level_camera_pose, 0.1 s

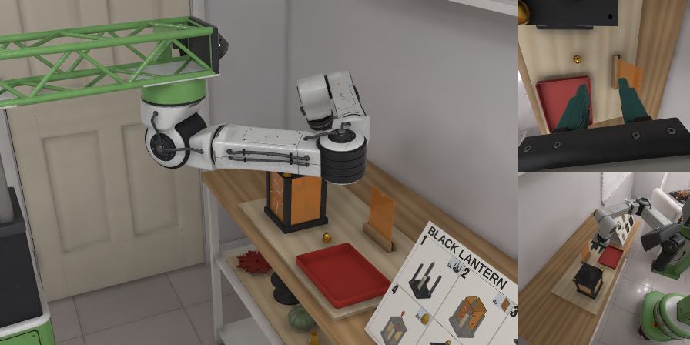R 194 678 1459, 28 94 18, 78 -33 54, 42. Base. Camera 949, 0 44 90, 100 1 0
R549670615528594518578467554042 B500500500

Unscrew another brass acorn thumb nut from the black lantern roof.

R545662617526595517594470519042
